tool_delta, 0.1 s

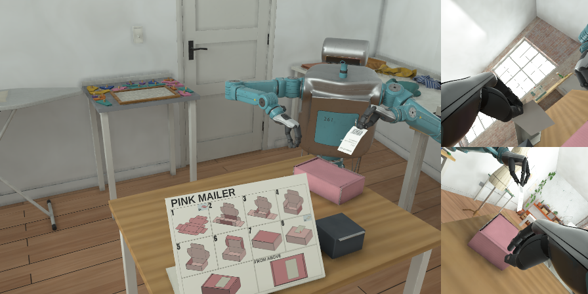R 320 668 1541, 19 95 -25, 56 -31 -77, 8, tips 15 35 125, 21 58 125, 4 59 125. L 545 539 1424, -73 57 -37, 51 82 26, 0, tips 15 -39 124, 20 -48 125, 4 -51 125. Base. Camera 801, 1 41 91, 100 -1 0

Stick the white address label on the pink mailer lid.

R499505504499500500499t500500500i500500500m500500499 L504500507500499499501t505482493i500512494m500505498
